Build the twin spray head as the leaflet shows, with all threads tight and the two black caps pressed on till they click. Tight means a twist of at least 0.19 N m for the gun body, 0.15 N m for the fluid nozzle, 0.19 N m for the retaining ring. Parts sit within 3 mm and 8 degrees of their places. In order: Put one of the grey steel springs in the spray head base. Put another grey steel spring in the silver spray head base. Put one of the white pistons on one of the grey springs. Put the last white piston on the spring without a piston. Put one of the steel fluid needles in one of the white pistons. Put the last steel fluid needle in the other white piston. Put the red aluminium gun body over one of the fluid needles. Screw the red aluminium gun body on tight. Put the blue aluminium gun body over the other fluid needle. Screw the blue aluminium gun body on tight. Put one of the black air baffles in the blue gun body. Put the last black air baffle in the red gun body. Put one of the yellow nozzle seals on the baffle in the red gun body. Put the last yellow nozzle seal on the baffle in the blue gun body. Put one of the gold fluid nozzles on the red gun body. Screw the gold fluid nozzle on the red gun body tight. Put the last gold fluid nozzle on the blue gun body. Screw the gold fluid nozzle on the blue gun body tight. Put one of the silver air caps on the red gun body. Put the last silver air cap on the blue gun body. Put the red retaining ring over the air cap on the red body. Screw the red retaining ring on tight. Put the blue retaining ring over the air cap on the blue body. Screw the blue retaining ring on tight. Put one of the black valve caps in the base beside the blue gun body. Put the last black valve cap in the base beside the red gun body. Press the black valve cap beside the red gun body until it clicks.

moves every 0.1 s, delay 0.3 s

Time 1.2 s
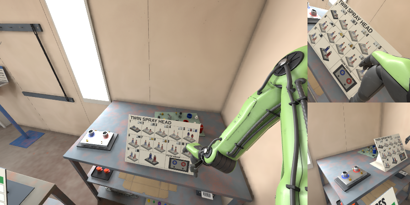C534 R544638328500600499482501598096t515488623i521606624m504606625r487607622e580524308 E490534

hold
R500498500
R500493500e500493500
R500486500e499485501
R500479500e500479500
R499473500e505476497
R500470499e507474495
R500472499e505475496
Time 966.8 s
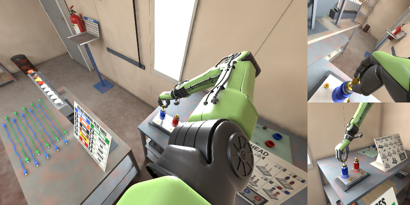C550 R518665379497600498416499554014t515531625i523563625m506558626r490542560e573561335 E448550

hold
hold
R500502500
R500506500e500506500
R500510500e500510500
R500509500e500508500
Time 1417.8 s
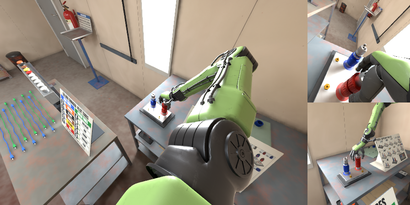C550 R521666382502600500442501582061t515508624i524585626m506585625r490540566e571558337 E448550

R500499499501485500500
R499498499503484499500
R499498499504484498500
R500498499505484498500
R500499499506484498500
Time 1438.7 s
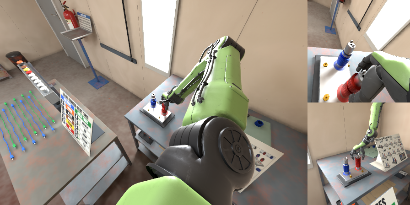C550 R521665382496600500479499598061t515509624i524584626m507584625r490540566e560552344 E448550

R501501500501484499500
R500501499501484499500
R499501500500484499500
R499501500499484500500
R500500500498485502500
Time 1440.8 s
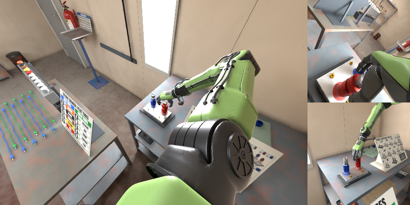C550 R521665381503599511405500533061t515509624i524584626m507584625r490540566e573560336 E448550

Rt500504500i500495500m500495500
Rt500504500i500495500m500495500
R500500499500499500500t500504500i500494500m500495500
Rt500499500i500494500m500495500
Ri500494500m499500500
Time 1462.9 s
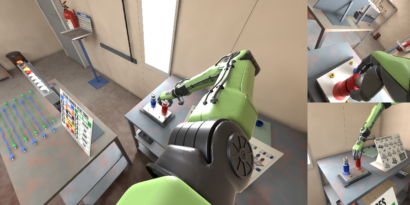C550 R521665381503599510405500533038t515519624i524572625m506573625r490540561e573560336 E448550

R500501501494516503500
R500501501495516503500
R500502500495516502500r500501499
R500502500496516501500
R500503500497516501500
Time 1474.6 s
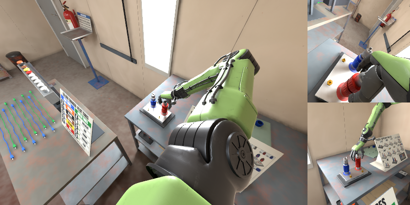C550 R521666382500600498427502569061t515509624i524585626m507585626r490540566e572560336 E448550

R499499498505484498500
R500499498506485498500
R500499499505488498500
hold
R500500499
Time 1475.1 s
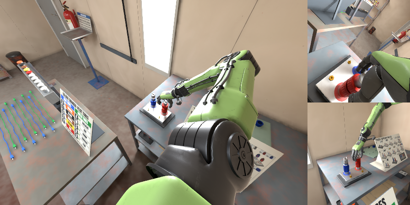C550 R521665381502600506409500542061t515509624i524585626m507585626r490540566e573560336 E448550

hold
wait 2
Rt500505500i500496500m500496500
Ri500495500m500495500
Rt500505500m500495500
Rt499504500i500495500m500495500
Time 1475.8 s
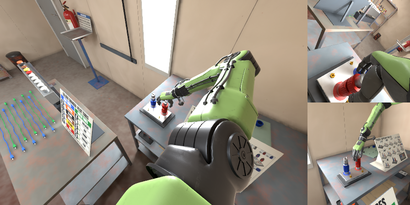C550 R521665381503599511405500532061t515509624i524585626m507585626r490540566e573560336 E448550

Rt499504500i500495500m500494500
Rt500504500i500495500m500494500
Rt500504500i500495500m500494500
Rt500504500i500494500m500494500
Rt500499500i500494500m500499499
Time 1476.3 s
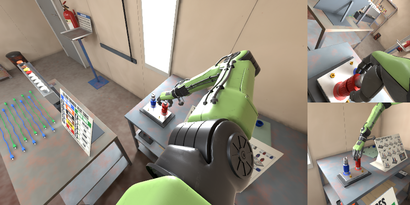C550 R521665381503599511405500532046t515516624i524577626m507577626r490540566e573560336 E448550

Ri500497500
R500500500500501500500t500505499m500496498
R500500500498506501500t501510499i499496499m499493499r500500498
R500500501495512502500r500500497
R501501501494515502500r500500497
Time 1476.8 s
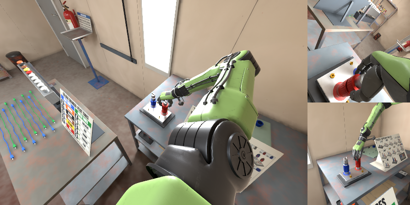C550 R521665381503599511405500533041t515516624i524571626m507574625r490540566e573560336 E448550

R501501502494516502500t502509499i500496499r500500497
R501502502495517502500t502510499i499495499m500493498r500500497
R502502502496517502500t503511499i499495499m500492498r500500497
R501502501497516501500r500501497
R501502501498516500500t505512498r500501497
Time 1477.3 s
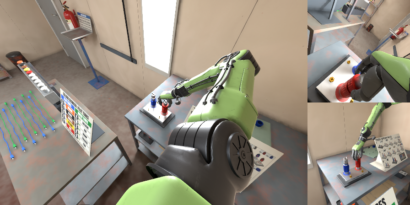C550 R521665381501600501415500552038t513518624i524570625m506573626r490540562e573560336 E448550

R500502500500517499500
R500502499502517498500
R500501499502517498500t508512499r500501499
R501500500501517500500
R502499501500517501500
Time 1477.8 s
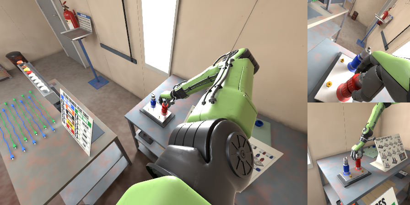C550 R520666382500600498431502572038t511518624i524570625m506572626r490541558e572559337 E448550

R503499501500517501500m499491497r500501499
R503499500500516500500
R503500500500517500500t501510498
R502500500500517501500
R503501499500517503500
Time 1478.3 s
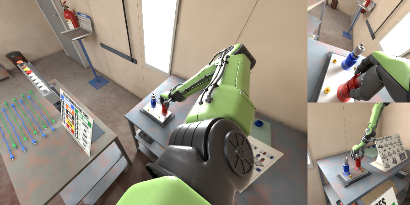C550 R521665382500600499457501590037t517519625i524570625m507573626r490543556e569556339 E448550

R504501499500517506500
R505500499500516507500
R505500499500510505500
Rt503508499i499496499m500493498
Rt500503500i500498500m500498500
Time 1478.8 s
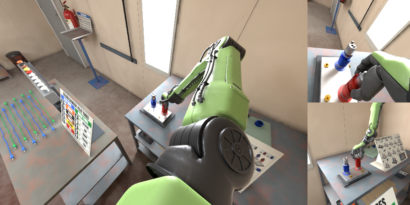C550 R521665382493600500484499599037t514519624i524570625m506574626r490543556e561553343 E448550

Rt499499500i500499500m500501500
Rt499498500i500501500m500502500
Rt499497500i499502500m500503500
Rt500496500i499503500m500504500
R499500499t500491500i499513499m500510500r500498504
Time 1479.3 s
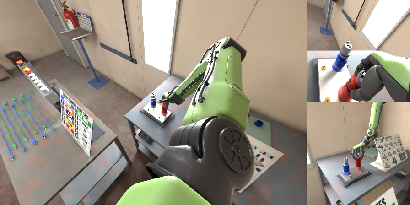C550 R521665382490600500490499600040t514518624i525572626m506575626r490543556e561553343 E448550

Rt501493500i499514499m500508500r500497506
R499500500i499509499m500505499r500498508
Ri500501500
R500500500500499499500r500500504
R499500500500494496500i500498500
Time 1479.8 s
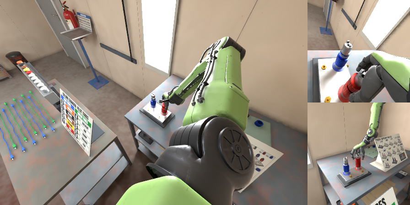C550 R521665382490600500490499600061t514509625i524586625m506585626r490540561e560553343 E448550

R498500500500488493500i500499500
R498500500500485493500
R499500500500484495500
R500499500500484498500
R501500500500484500500
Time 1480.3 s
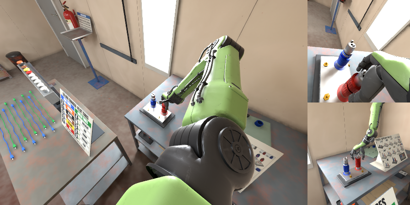C550 R521665382497600499479500598061t515508624i524585625m506585625r490540566e559552344 E448550

R501501500500484500500
R500501499501484499500
R498501500501484498500
R498501500500484499500
R500501500498484501500
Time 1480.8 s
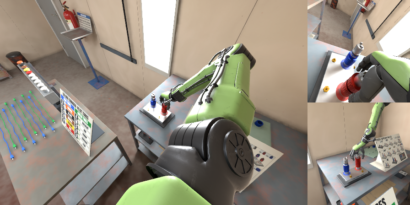C550 R521666382500600499452501588061t515508624i524585625m506585625r490540566e568556339 E448550

R501500500497485503500
R501499499499485502500
R500498499501484500500
R499498499503484499500
R499498499504484499500
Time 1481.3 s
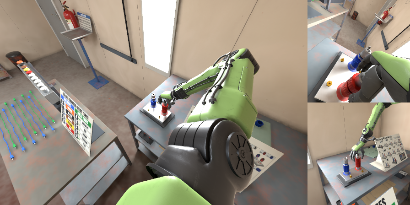C550 R521666382500600498429502571061t515508624i524585625m506585625r490540566e572559337 E448550

R500498499504485498500
R500498499505485498500
R500498499506484498500
R500499498506485498500
R500499499504491498500
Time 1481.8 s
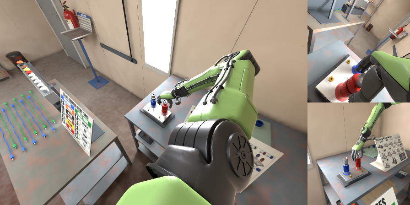C550 R521665382502600504412500548061t515508624i524585625m506585625r490540566e573560336 E448550

hold
hold
hold
Rt500505500i500494500m500495500
hold
Ri500495500m500495500
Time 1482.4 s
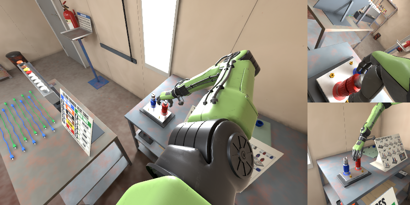C550 R521665381504599511405500532061t515508624i524585625m506585625r490540566e573560336 E448550

Rt500504500i500495500m500495500
Rt500504500i500495500m500495500
Rt500504500i500495500m500495500
Rt500504500i500495500m500495500
Rt500504500i500495500m500495500
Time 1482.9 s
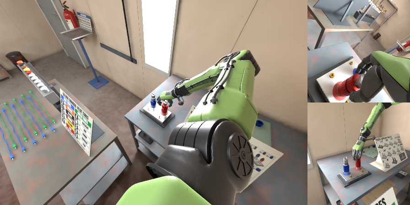C550 R521665381504599511405500533048t515514625i524577625m506578625r490540566e573560336 E448550

Rt500499500i500495500m500495500
Rt500503500i500499500m500499500
Rt500508499i499498499m500498499r500500499
Rt501513498i499497499m500497498r500500497
Rt501513498i499496499m500496499
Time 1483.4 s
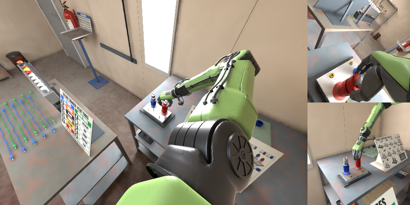C550 R521665381504599511405500533041t515516625i524571626m506572626r490540566e573560336 E448550

Rt501513498i500494499m500494499r500500497
R500499500498503501500t501512498r500500497
R500500500496509501500
R500500501495514502500i499494499r500500497
R500501501495516502500
